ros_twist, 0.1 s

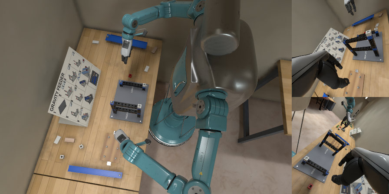R 410 -140 270, 0 0 -100, 25 97 0, 21, tips 15 22 125, 15 73 125, 6 43 74. L 383 330 251, 0 0 -100, -72 69 0, 21, tips 15 -21 124, 16 -72 126, 6 -43 74. Base. Camera 301 484 1282, -2 -36 -93, -100 -8 5

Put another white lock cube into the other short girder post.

right_twist: {linear: {x: 0.000, y: 0.000, z: 0.000}, angular: {x: 0.00, y: 0.00, z: 0.00}}
right_gripper: {position: 0.022}
right_thumb: {thumb_x: 0.000, thumb_y: 0.000, thumb_z: 0.000}
right_index: {index_x: 0.000, index_y: 0.000, index_z: 0.000}
right_middle: {middle_x: 0.000, middle_y: 0.000, middle_z: 0.000}
left_twist: {linear: {x: 0.040, y: 0.131, z: -0.017}, angular: {x: 0.00, y: 0.02, z: 0.60}}
left_gripper: {position: 0.022}
left_thumb: {thumb_x: 0.000, thumb_y: 0.000, thumb_z: 0.000}
left_index: {index_x: 0.000, index_y: 0.000, index_z: 0.000}
left_middle: {middle_x: 0.000, middle_y: 0.000, middle_z: 0.000}
cmd_vel: {linear: {x: 0.000, y: 0.000}, angular: {z: 0.00}}
